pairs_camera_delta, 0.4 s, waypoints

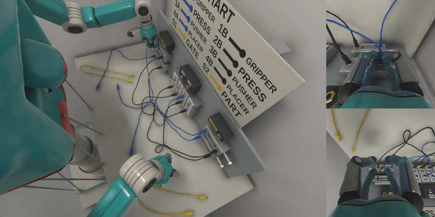R 14 209 576, 32 27 91, 31 -93 17, 30, tips 0 -22 123, 22 0 123, 0 22 123, -22 0 123. L -62 -334 868, 10 40 91, -92 -31 23, 6, tips 0 6 121, 8 0 122, 0 -13 124, -13 0 124. Base. Camera 764, 9 -47 -88

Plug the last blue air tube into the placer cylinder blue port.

R: position x=+2 y=+0 z=+1 rotation rx=-0.1 ry=-0.1 rz=+0.1 grip=+1 thumb thumb_x=+0 thumb_y=+0 thumb_z=+0 index index_x=+0 index_y=+0 index_z=+0 middle middle_x=+0 middle_y=+0 middle_z=+0 ring ring_x=+0 ring_y=+0 ring_z=+0 | L: position x=+3 y=-2 z=-1 rotation rx=+0.3 ry=+0.6 rz=-0.3 grip=-6 thumb thumb_x=+0 thumb_y=-12 thumb_z=-8 index index_x=-20 index_y=+0 index_z=-14 middle middle_x=+0 middle_y=+25 middle_z=-16 ring ring_x=+25 ring_y=+0 ring_z=-17 | base forward=+0 left=+0 turn_left=+0.0
